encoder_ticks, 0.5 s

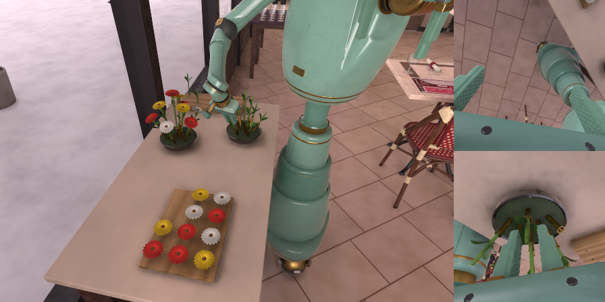R joints 50 22 -87 75 105 -108 62, 330 -150 927, -40 -14 -91, 46 -89 -6, 22. L joints 6 136 0 117 161 -90 46, 312 386 1394, 0 0 -100, 0 -100 0, 110. Torso joints 547. Base. Camera 817 686 1551, -38 -68 -63, -87 49 0
2618,2299,1058,2901,3246,817,2756,22,2111,3594,2049,3377,3878,1023,2568,110,547,0,0,2048

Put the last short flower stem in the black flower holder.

2652,2300,1058,2916,3291,782,2783,22,2111,3594,2049,3377,3878,1023,2568,110,548,0,0,2048
